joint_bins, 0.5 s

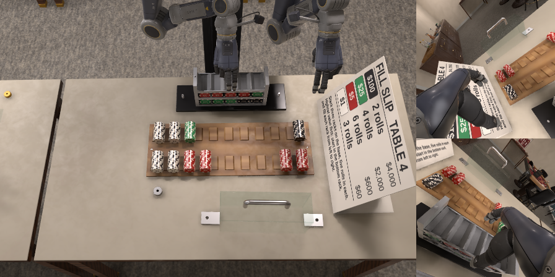R joints -10 2 -62 119 -34 -103 58, 274 29 155, 0 0 -100, 100 1 0, 90, tips 15 -6 124, 24 99 125, 7 100 125, -10 40 66, -22 39 59. L joints 10 10 21 137 16 -113 -21, 350 285 252, 0 0 -100, -100 0 0, 82, tips 15 2 125, 24 -95 125, 7 -95 125, -10 -40 66, -21 -39 60. Torso joints 718. Base. Camera 1061 -5 1303, -43 -3 -90, -1 100 -3

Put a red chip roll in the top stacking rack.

132 127 124 128 128 128 128 240 128 128 128 128 128 128 128 128 128 128 128 128 128 128 128 129 128 127 128 128 128 128 218 128 128 128 128 128 128 128 128 128 128 128 128 128 128 128 150 128 128 128
